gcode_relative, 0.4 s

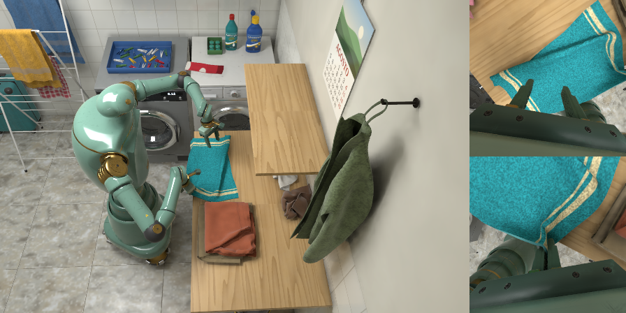R 380 -160 885, 20 17 -96, 64 -77 0, 3. L 506 77 987, 19 -18 -97, -71 -71 -1, 56. Base. Camera 500 -1130 2450, 6 60 -80, 100 -6 3

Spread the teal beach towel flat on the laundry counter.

T1 G91 G1 X0.4 Y-0.1 Z-0.8 A0.0 B0.0 C0.0 S0.5
T2 G91 G1 X-0.4 Y0.1 Z-4.6
